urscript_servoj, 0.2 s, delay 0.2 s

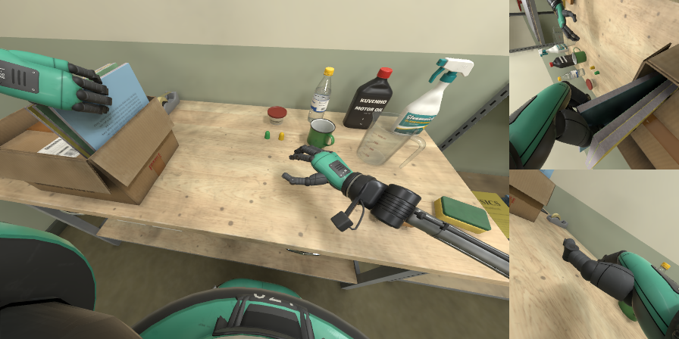R joints 23 64 -48 132 14 -23 46, 429 -67 71, 41 40 -82, 63 52 57, 19, tips 92 66 76, 21 100 126, 4 100 125, -12 100 122, -29 98 105. L joints -47 66 80 125 -71 72 85, 387 404 269, 76 20 -62, -6 97 24, 8, tips 16 -34 125, 22 -58 126, 4 -55 125, -12 -52 120, -28 -53 109. Torso joints 304. Camera 107 13 455, 63 11 -77, 16 -99 -1
servoj([0.4101, 1.1220, -0.8318, 2.3097, 0.2430, -0.3979, 0.8109]) # right
rq_move(204) # right
set_thumb([0.092, 0.066, 0.076]) # right
set_index([0.021, 0.100, 0.126]) # right
set_middle([0.004, 0.100, 0.125]) # right
set_ring([-0.012, 0.100, 0.122]) # right
set_little([-0.029, 0.098, 0.105]) # right
servoj([-0.8213, 1.1457, 1.3894, 2.1859, -1.2470, 1.2589, 1.4883]) # left
rq_move(235) # left
set_thumb([0.016, -0.034, 0.125]) # left
set_index([0.022, -0.058, 0.126]) # left
set_middle([0.004, -0.055, 0.125]) # left
set_ring([-0.012, -0.052, 0.120]) # left
set_little([-0.028, -0.053, 0.109]) # left
set_torso([0.304])

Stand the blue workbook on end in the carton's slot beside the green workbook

servoj([0.4110, 1.1214, -0.8321, 2.3103, 0.2433, -0.3995, 0.8105]) # right
rq_move(205) # right
set_thumb([0.093, 0.066, 0.076]) # right
set_index([0.021, 0.100, 0.125]) # right
set_ring([-0.012, 0.101, 0.122]) # right
set_little([-0.028, 0.099, 0.104]) # right
servoj([-0.8235, 1.1422, 1.3888, 2.1919, -1.2555, 1.2538, 1.4976]) # left
rq_move(207) # left
set_thumb([0.015, -0.029, 0.124]) # left
set_index([0.021, -0.064, 0.126]) # left
set_middle([0.004, -0.062, 0.125]) # left
set_ring([-0.012, -0.061, 0.121]) # left
set_little([-0.028, -0.062, 0.109]) # left
